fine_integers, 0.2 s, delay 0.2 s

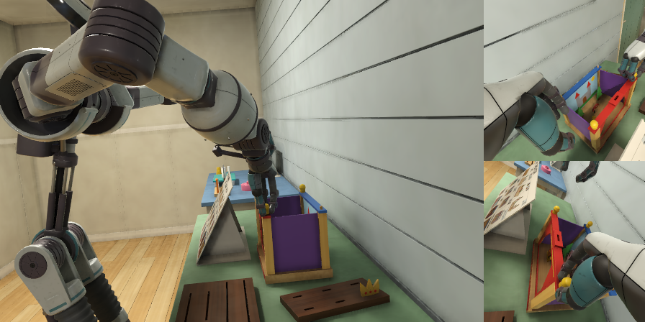R 571 -128 987, 1 0 -100, 43 90 0, 13, tips 22 40 153, 30 74 154, 5 72 155. L 584 215 1103, -13 -26 -96, -89 45 0, 38, tips 21 -29 153, 30 -87 154, 6 -87 155. Base. Camera 474 -1225 1252, 4 99 -11, 100 -5 -9
57082,-12795,98737,6901,30568,-6,1250,2186,4018,15340,3025,7441,15436,542,7175,15485,58392,21451,110304,15077,-24534,2287,3783,2131,-2871,15313,3016,-8698,15423,558,-8690,15454,0,0,0

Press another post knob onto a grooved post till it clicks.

57087,-12795,98723,6903,30567,-9,2934,2179,3318,15339,3025,8375,15434,542,8292,15482,58395,21450,110302,15077,-24533,2287,3782,2138,-2881,15314,3013,-8719,15411,561,-8658,15452,13,-1,0
